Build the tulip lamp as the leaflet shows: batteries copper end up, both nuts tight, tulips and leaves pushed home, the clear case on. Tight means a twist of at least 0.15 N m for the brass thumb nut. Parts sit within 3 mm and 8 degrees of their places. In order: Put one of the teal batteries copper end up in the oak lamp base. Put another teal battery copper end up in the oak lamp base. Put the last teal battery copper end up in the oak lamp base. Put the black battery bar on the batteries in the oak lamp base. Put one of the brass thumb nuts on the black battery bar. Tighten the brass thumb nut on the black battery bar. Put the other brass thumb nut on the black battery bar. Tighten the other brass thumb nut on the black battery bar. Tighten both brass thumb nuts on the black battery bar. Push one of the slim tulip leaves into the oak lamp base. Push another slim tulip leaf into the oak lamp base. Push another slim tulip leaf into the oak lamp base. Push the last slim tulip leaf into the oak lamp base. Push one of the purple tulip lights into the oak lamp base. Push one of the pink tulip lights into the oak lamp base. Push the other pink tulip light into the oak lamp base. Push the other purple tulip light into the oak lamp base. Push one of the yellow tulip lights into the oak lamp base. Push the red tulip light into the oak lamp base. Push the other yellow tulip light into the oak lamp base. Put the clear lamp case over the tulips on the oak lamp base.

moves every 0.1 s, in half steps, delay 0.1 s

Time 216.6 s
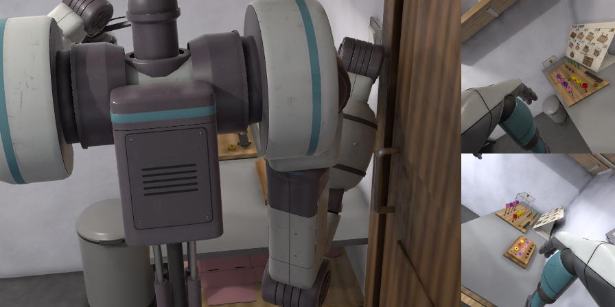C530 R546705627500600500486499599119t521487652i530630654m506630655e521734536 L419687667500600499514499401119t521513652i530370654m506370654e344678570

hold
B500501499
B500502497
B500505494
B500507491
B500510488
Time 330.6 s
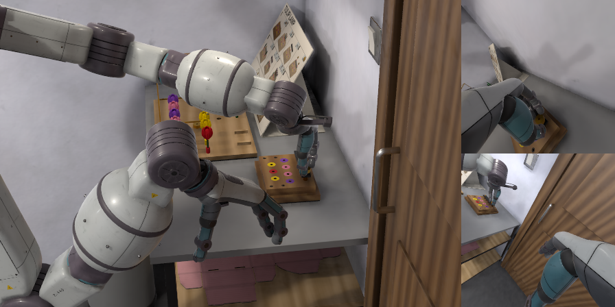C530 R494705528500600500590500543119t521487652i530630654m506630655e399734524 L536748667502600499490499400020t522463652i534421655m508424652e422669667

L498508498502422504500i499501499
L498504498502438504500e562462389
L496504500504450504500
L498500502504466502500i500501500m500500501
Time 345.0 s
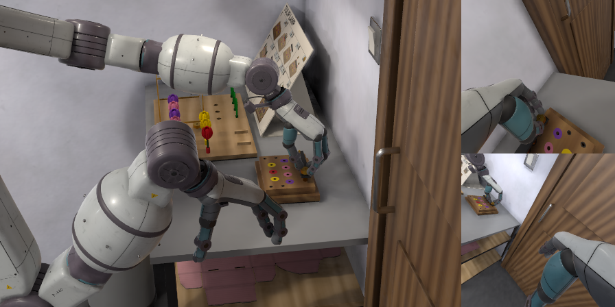C530 R493705528500600500590500543119t521487652i530630654m506630655e399734524 L536748668500600501412499547008t521456651i535423655m508432652e405671688

L502502500500562502500t504482494i497516495m500504499
L502504498500564502500t504484495i497515495m500502499
L502504496500558502500t504486496i497514496e574464432
L502504496500534502500t503488497m500501500
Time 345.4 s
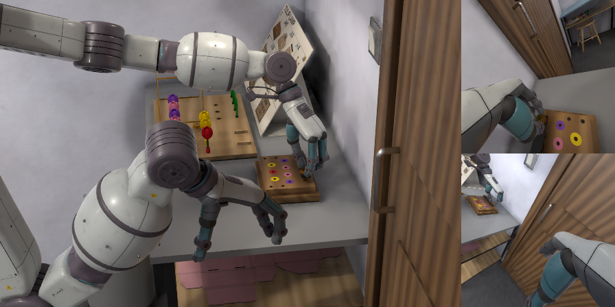C530 R493705528500600500590499543119t521487652i530630654m506630655e399734524 L537748668501600501441500580009t521457651i535423655m508432652e417667677

L500504498500512502500i497515495
Lt503488497i497514496m500499501
Lt503488497i497512496m500498501
L498504500500498502500t502492498i498508498m500499501
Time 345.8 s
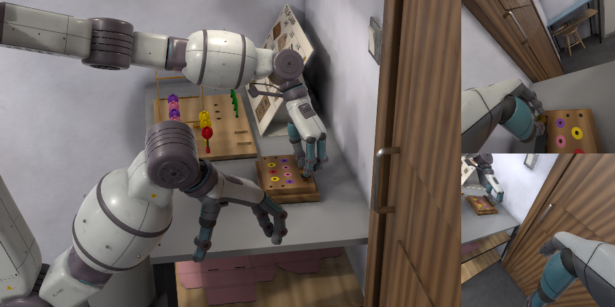C530 R493705528500600500590499543119t521487652i530630654m506630655e399734524 L537748668500600501445500584010t521458652i534423655m508432652e420665675

L498502498500496502500t501498499i500502499m501500500
L498502500500492500500t500501500i501500500m500500499
L498500500500488500500i500499500m500499500
L498498500500478500500t500501500
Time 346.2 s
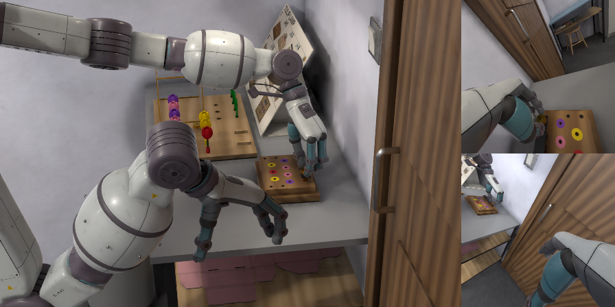C530 R494705528500600501590499543119t521487652i530630654m506630655e399734524 L537748668500600501441499581012t520459652i535422656m508431652e418666677

L496498502500458500500i499499500m500498501
L494498501498442500500t501504500i500496499m500496500
L494498499498436500500t501504500m500495500
L496500498498436498500i500496499
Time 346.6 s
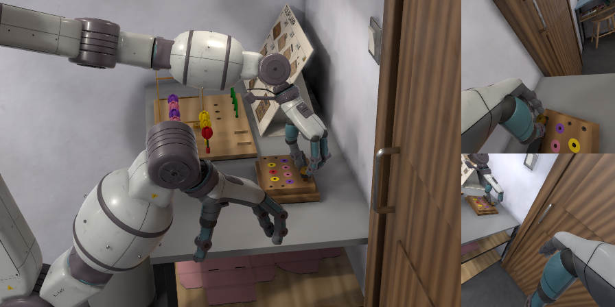C530 R493705528500600501590499543119t521487652i530630654m506630655e399734525 L536747668499600501416498554019t521462652i535419655m508428652e407669688

L496502496498436498500t500501500i500498500m500497500e456528524
L498502496498436498500i499501500m500495501e458552502
L498500496500434498500e466568481
L500498498502428498500t500500501m501495502e475570468
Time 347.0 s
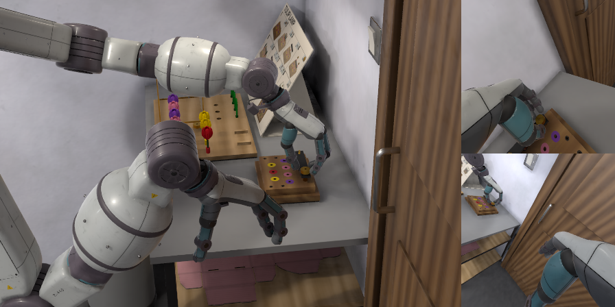C530 R494705528500600501590499543119t521487652i530630654m506630655e399734524 L536748667499600500401499511023t521463652i534418655m508422653e399677689

L502498500502428498500m501498501
L502500500502434498500t500501501
L504500500502448498500i500501500m500499500
L502508500504470498500
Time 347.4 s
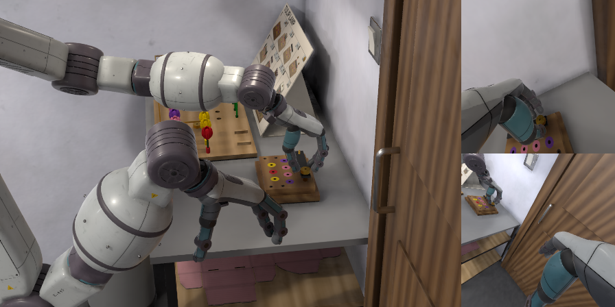C530 R494705528501600501590499543119t521487652i530630654m506630655e400734525 L536747667500600499406499466024t521464653i534419655m509420654e398686683

L500514500
L500510500502498500500
hold
hold
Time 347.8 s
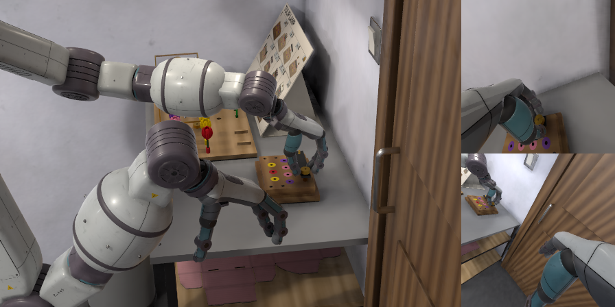C530 R494705528500600501590499543119t521487652i530630654m506630655e400734524 L536749667500600501408500461024t521464653i534419655m509420654e399687681

hold
L500502500500504500500t501497500i500503500m500502501
L500502498500506500500t501495500i500506500m500505501
L500500498500506500500t501495500i500505500m500508501
L498502498500506500500t501500500i500505500m500505500
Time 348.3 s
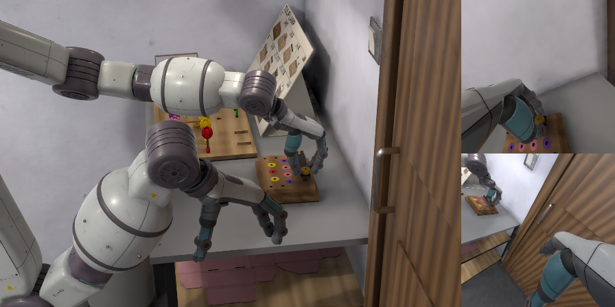C530 R493705528500600501590499543119t521487652i530630654m506630655e399734524 L536749667500600501407500464018t521462654i534423655m509424655e399687682

L500502500500508500500t500501500i500501500m500505500
L500502500500510500500t501487496i499507498m500504497
L500502500500520502500t502474491i498512495m499509495
L498502500498528502500t504464486i497516494m499513493
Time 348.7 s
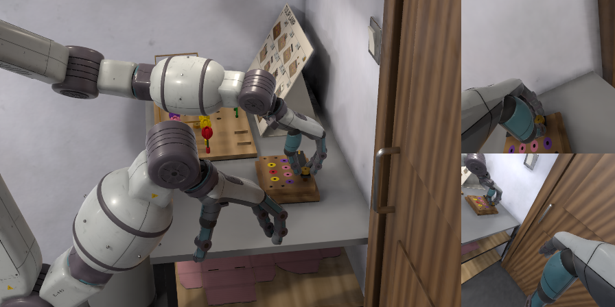C530 R494705528500600501590499543119t521487652i530630654m506630655e399734524 L536749667500600501404500473013t522460653i534426654m509427654e398686683

L500500500498532500500t504467487
L502500500498532500500
L502500500500532500500
L502500500500532500500t503469487i497516494
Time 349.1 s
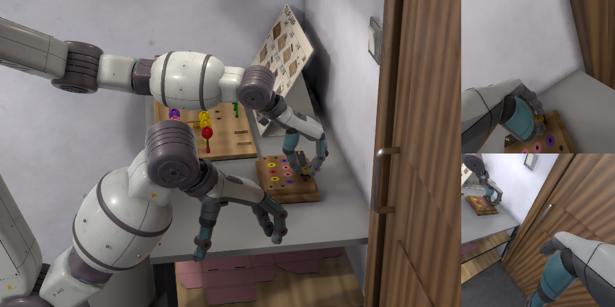C530 R493705528501600501590499543119t521487652i530630654m506630655e399734525 L536749667500600501400500496012t522458653i534425654m508427653e398683686

L502500500500532500500
L502500500498532500500
L502500500498532500500
L504500500500532500500
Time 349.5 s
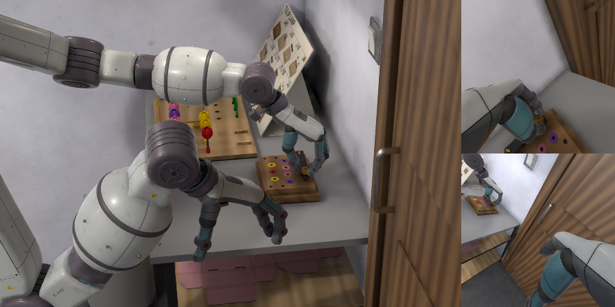C530 R493705528500600501590499543119t521487652i530630654m506630655e399734524 L536749667500600501402500519012t522458653i534425654m508427653e399681687

L504500500500532500500
L504500500500534502500
L502500500500534502500
L502500498500532502500
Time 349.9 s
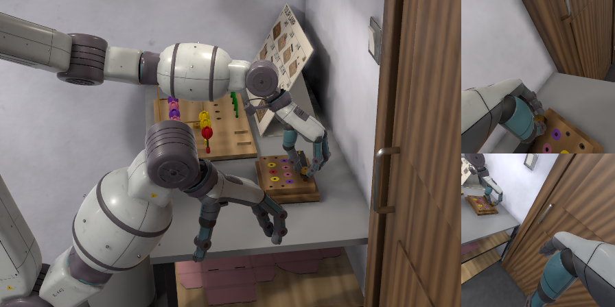C530 R493705528500600500590499543119t521487652i530630654m506630655e399734524 L536749667500600501409500542012t523458653i534425655m508428653e402679685

L502500498500532500500t500469488
L502500498500532500500
L504500498500530502500
L504502498500524502500
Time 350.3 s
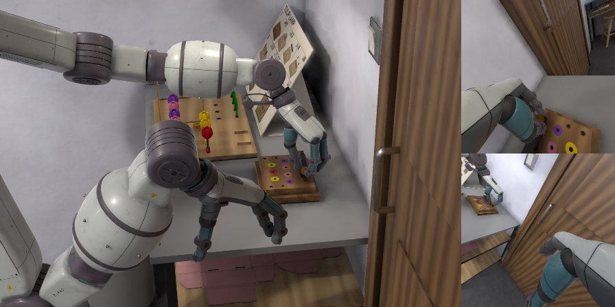C530 R493705528500600500590499543119t521487652i530630654m506630655e399734524 L536749667500600501421500561012t525459653i534425654m508428653e407677682

L502502498500516500500
Lt496470488i497516494m500509496
L502502498500502500500
hold
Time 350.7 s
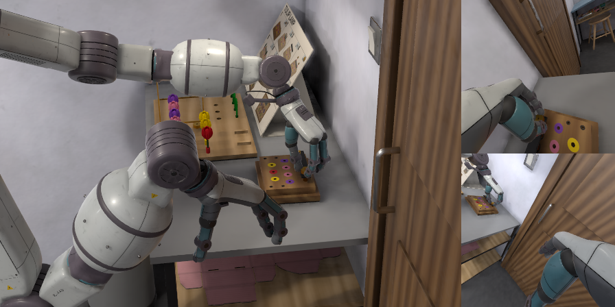C530 R493705528500600500590499543119t521487652i530630654m506630655e399734524 L536749667500600501425499566012t526459653i534425654m509428653e410676680

Lt496478492i498512496m500507497
Lt498492498i499504499m500502499
Lt500501500i500499500m500499500
hold
L500500500i500499500m500499500
L500488500t500500499i500499500m500498500e499490508
L498474500t500502500i500497500m500496500
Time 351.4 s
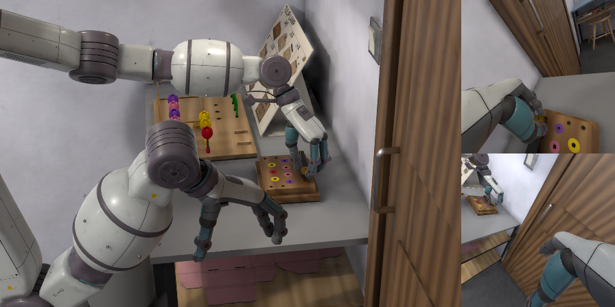C530 R494705528500600501590499543119t521487652i530630654m506630655e399734524 L536749667500600501425499566016t526461653i534423655m509427653e410675680

L495456508500498500500t499506500i500493500m500491500
L484452519500496500500t497509500i500490500m500488501
L470446539500494500500t497510500i500490500m500488501
L456446560498492500500t497507500i500494500
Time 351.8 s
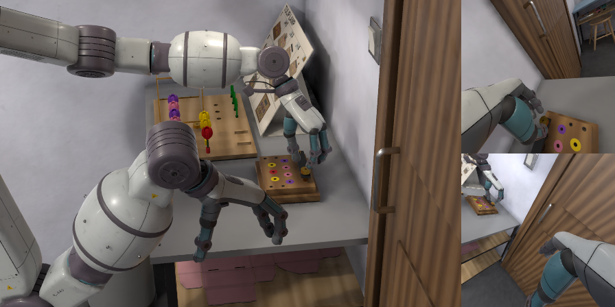C530 R494705528500600501590499543119t521487652i530630654m506630655e399734524 L535740669500600501424499565032t524468653i534415655m509417654e405673688

L442450581498488502500t498504500e433484572
L433454592498486502500
L429454598500484500500
L427458600498484500500
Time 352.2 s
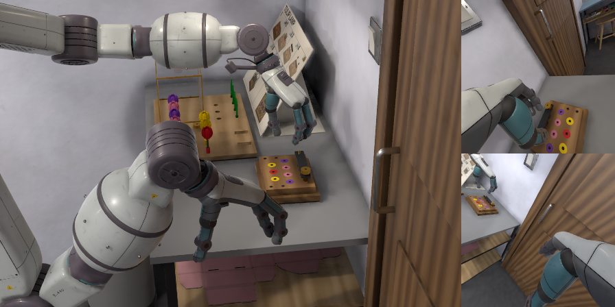C530 R494705528500600501590499543119t521487652i530630654m506630655e399734525 L523729687500600501418500558042t522473653i534411655m509411654e389670703

L429462600498484502500
L429464600498482502500e423476553
L429468602500482502500
L426470604500482502500
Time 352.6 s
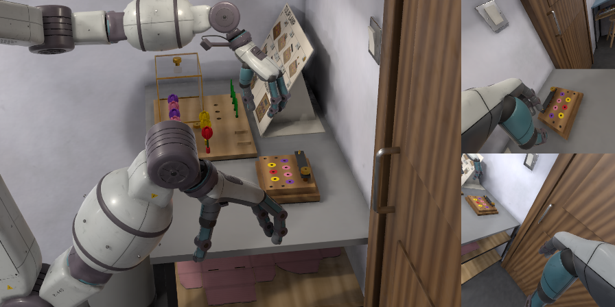C530 R494705528500600501590499543119t521487652i530630654m506630655e399734525 L507721707500600500412500547042t522473653i534411655m509411654e372666714

L427472602500482500500
L427472602500480500500
L427474602500480500500e429472534
L427474602498480500500e433470530
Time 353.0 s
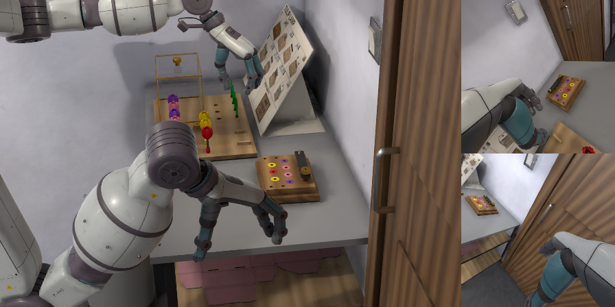C530 R494705528500600501590499543119t521487652i530630654m506630655e399734525 L492715729500600501406500534042t522473653i534411655m509411654e356661721

L426476604500482502500e436472524
L426480604500482502500e440476521
L426484604500482500500e442476517
L426482604500482500500e446476515
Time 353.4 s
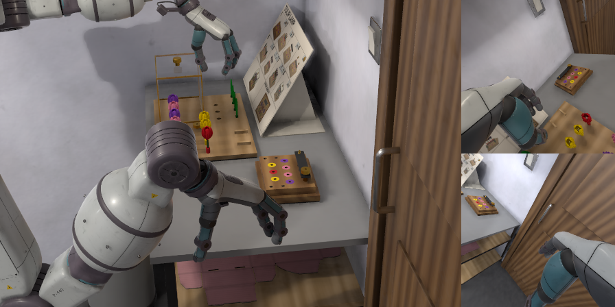C530 R493705528500600501590499543119t521487652i530630654m506630655e399734524 L476711750500600500402500521042t522473653i534411655m509411654e343656726

L426482604500484500500e453476512
L427494602500486500500e459482510
L433498596500486500500
L438506587500488500500
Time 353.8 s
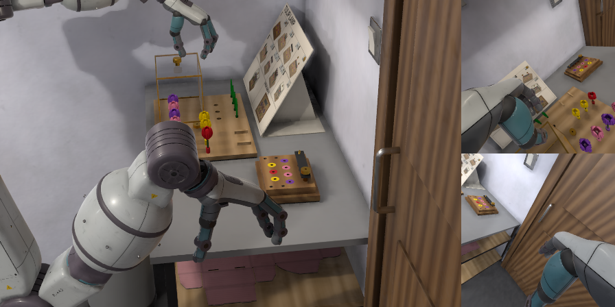C530 R493705528500600501590499543119t521487652i530630654m506630655e399734525 L460708772500600500400500510042t522473653i534411655m509411654e334652728

L452516570500490500500
L463524551502492502500
L479530528502496502500
L491528513
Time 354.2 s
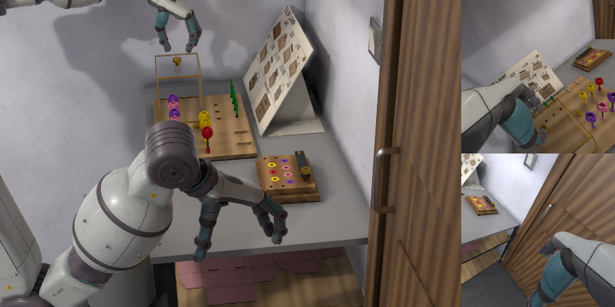C530 R493705528500600501590499543119t521487652i530630654m506630655e399734525 L451712785500600500400500503042t522473653i534411655m509411654e331652728

L498520504
L500510500
hold
hold
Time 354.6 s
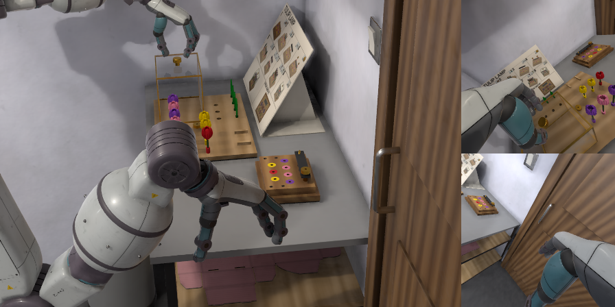C530 R494705528500600501590499543119t521487652i530630654m506630655e399734525 L450715786500600500400500503042t522473653i534411655m509411654e332654728

hold
R498500498 L500500498
R496500496 L496500496 B502501500
R493500489 L493500489 B505503500
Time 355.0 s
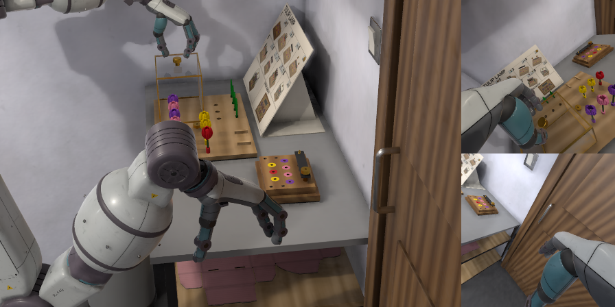C530 R493705527500600501590499543119t521487652i530630654m506630655e399734524 L450715786500600500400500503042t522473653i534411655m509411654e331653728

R491500485 L491500487 B508505500
R489500483 L487504485 B510506500
R486500483 L486504481 B511507500
R484500478 L484500476 B512507500
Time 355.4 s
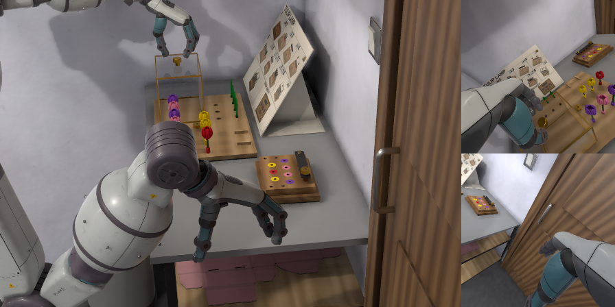C530 R493705528501600501590499543119t521487652i530630654m506630655e400734526 L450715786500600500400500503042t522473653i534411655m509411654e329653732

R482502474 L482500474 B513507500
R482500474 L484498474 B513507500
R486500477 L484502476e472484503 B512507500
R488500481 L486500481 B511507500
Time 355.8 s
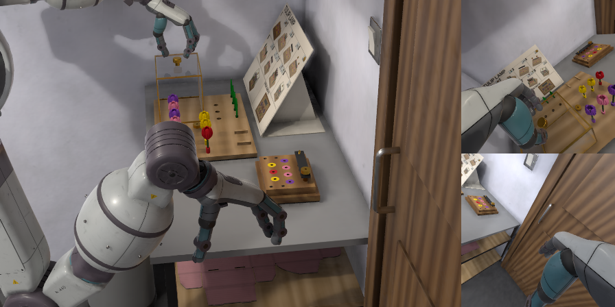C530 R494705527501600501590499543119t521487652i530630654m506630655e402735529 L450715786500600500400500503042t522473653i534411655m509411654e326650737

R487500485 L487500485 B509506500
R491500487 L491498485 B507504500
R495500491 L495500490 B504502500
hold
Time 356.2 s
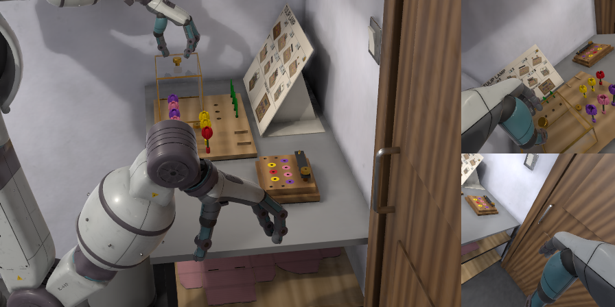C530 R494705528501600501590499543119t521487652i530630654m506630655e403735530 L450715786500600500400500503042t522473653i534411655m509411654e324649740

hold
R498500498
hold
hold
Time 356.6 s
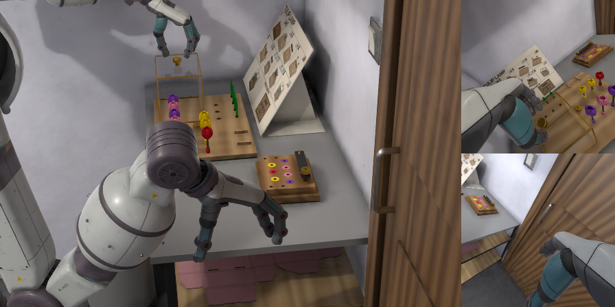C530 R493705527500600501590499543119t521487652i530630654m506630655e402735530 L450715786500600500400500503042t522473653i534411655m509411654e324649740

hold
hold
hold
Lt499499500i500501500
L500506500t499496500i500504500m500504500
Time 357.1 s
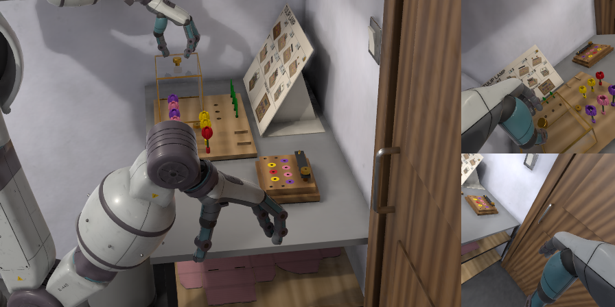C530 R494705528500600501590499543119t521487652i530630654m506630655e403735530 L450715786500600500400500503042t522473653i534411655m509411654e324649740

L498514500t500495500i500506500m500505500
L498518500t500495500
L498516500t500496500i500506500m500505500
L500514500500498498500t500497500i500506500m500505500
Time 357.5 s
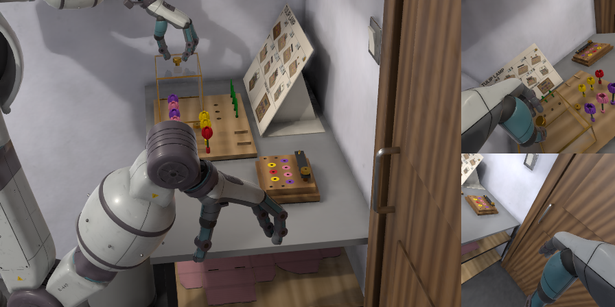C530 R494705528500600501590499543119t521487652i530630654m506630655e403735530 L450718786500600500400500503030t522468653i534417655m509417654e324650740

L500514500t500497500i500506500m500505500
L498510500t500496500i500506500m500505500
Li500506500m501505500
L500500500t500496500i500503500m501505500
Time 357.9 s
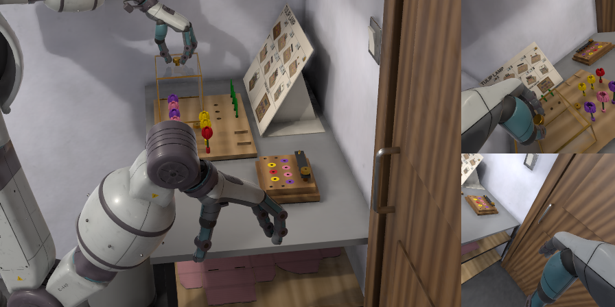C530 R494705528500600501590499543119t521487652i530630654m506630655e403735530 L450720786501600500400501502020t522464653i534424655m509423655e324650740

Lt500496500i499500499m500500499
Lt500497499i499504499m500502499
Lt501489497i499508498m499506498
Lt501485495i499511497m499509497
hold
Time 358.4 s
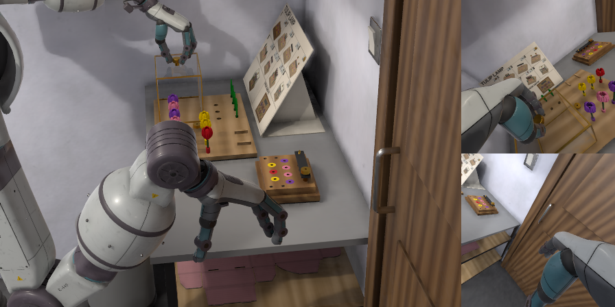C530 R494705528500600501590499543119t521487652i530630654m506630655e402735530 L450720786500600500400500502016t522462653i534426655m509425654e324650740

L499496506t501484496i498510497m500508497
L499490514t501483495m500508497
L498490524t502482495i498511497m500509497
L497494530t502479494i498512496m499510496
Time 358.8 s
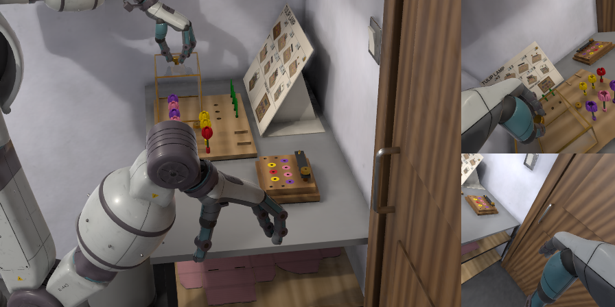C530 R494705528500600501590499543119t521487652i530630654m506630655e403735530 L450719788500600500400500502015t521462653i534427655m509426655e325650740

L498500526t502478493m499511495
L499502516
L499500508
hold
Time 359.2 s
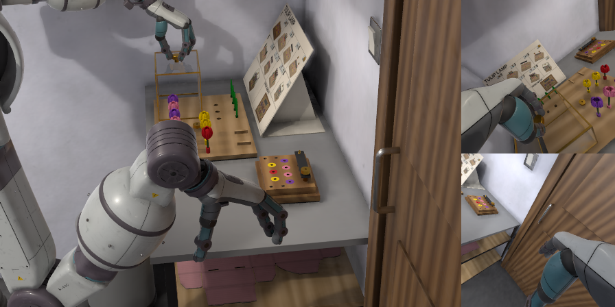C530 R494705528500600501590499543119t521487652i530630654m506630655e403735530 L449720792501600500400501502014t521461653i535427655m509426654e327652740

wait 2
L500502500t501489497i498506498m500505498
Lt500499500i500500501m500501500
Lt500501500i500499500m500499500
L500500500
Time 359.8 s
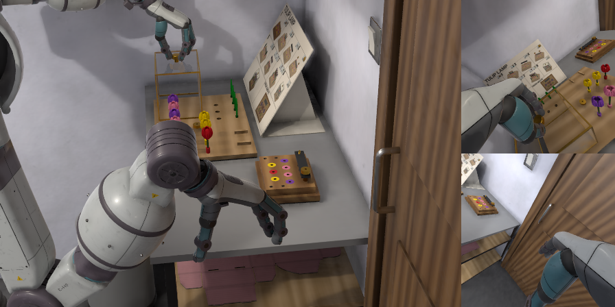C530 R494705527500600501590499543119t521487652i530630654m506630655e402735530 L449720793501600500400501502017t521463653i535426656m509425655e327652740

L500490500t500500499i500499499m500499499
L500476500t500501500m500499500
L504460498500498500500t500504500i500495500m500495500
L510454497500494502500t500508500i499489500m500491500
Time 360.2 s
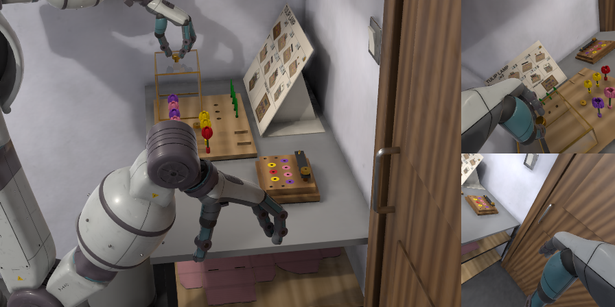C530 R494705528500600501590499543119t521487652i530630654m506630655e403735530 L450716793501600500400501502020t521465653i535424655m509423655e327650740

L533456495500490502500t500510500i499487500m500489500
L557462493500486500500t500507500
L580478483500480500500t500502500
L591492472500474500500i500499500e558508499
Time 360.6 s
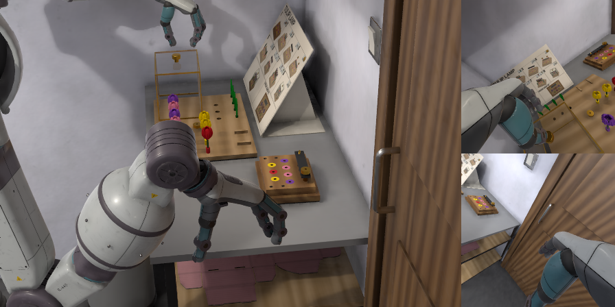C530 R493705528500600500590499543119t521487652i530630654m506630655e402735530 L460708791500600500400500491041t521473653i534412655m509412655e334650740

L586506458500474500500
L567520446502474498500
L542536432502472498500
L517552423502470500500
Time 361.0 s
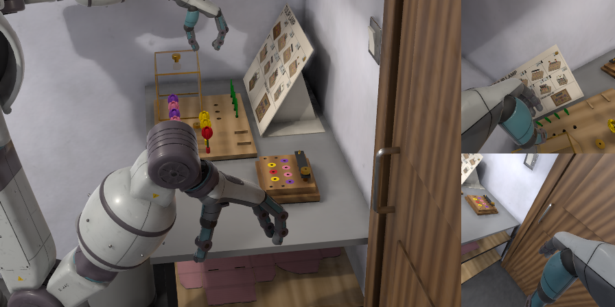C530 R494705528500600500590500543119t521487652i530630654m506630655e403735530 L474712780500600500404499472040t521473653i534412655m509412655e341653740

L493566419500468500500
L475580417500464498500
L463590424500464498500
L458596436500466500500
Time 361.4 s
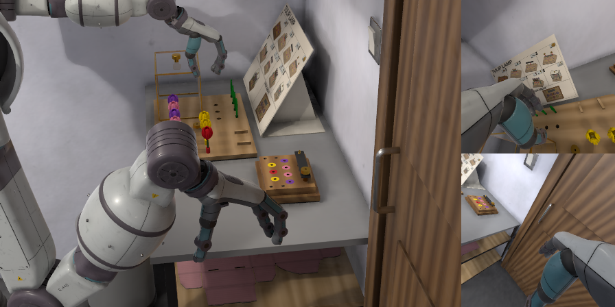C530 R494705528500600501590499543119t521487652i530630654m506630655e403735530 L471728764500600500414500449040t521473653i534412655m509412655e334659738

L462596452500468500500
L471594463500474500500e491536485
L482582478500480500500
L491568489500486500500
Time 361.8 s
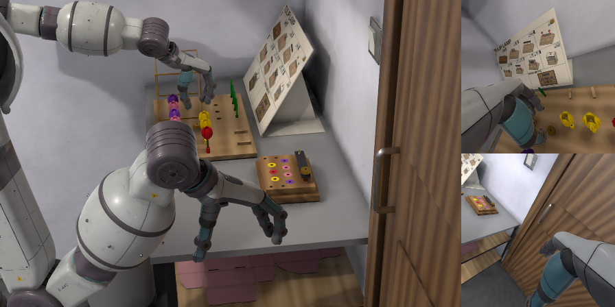C530 R494705528500600501590499543119t521487652i530630654m506630655e403735530 L464747756500600500426501433040t521473653i534412655m509412655e331666735

L496552496500490502500
L498536498
L498518500500498500500
L498510500
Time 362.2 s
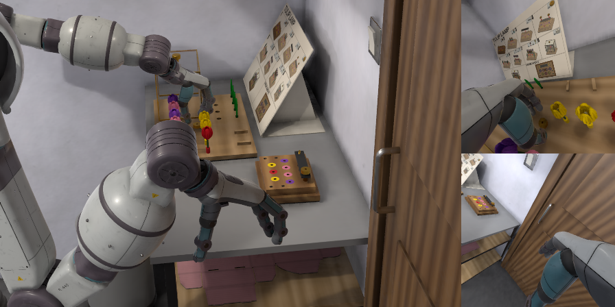C530 R494705528500600501590499543119t521487652i530630654m506630655e403735530 L464755755500600500429500429040t521473653i534412655m509412655e333671732

L500504500
hold
hold
hold
L500506502t500497500i500504500m500504500
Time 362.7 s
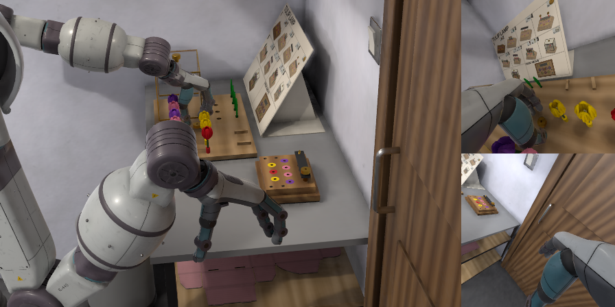C530 R494705528500600501590499543119t521487652i530630654m506630655e403735530 L464755755500600500429500429040t521473653i534412655m509412655e333671732

L500512502t500495500i500506500m500505500
L502518500i500506500m500505500
L502518500t500496500i500506500m500505500
L500514500t500497500i500506500m500505500
